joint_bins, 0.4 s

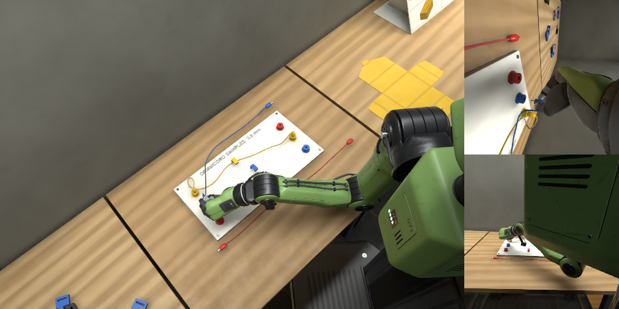R joints -1 4 114 -52 -62, 542 -218 73, 56 -57 -60, 71 70 -1, 1, tips 16 35 124, 16 58 125, 7 45 63, -11 43 56. Torso joints 717. Base. Camera 415 230 1104, 3 -51 -86, -100 4 -6

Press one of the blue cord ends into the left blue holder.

126 128 120 140 131 1 128 128 128 128 128 128 128 128 128 128 128 128 128 128 128 128
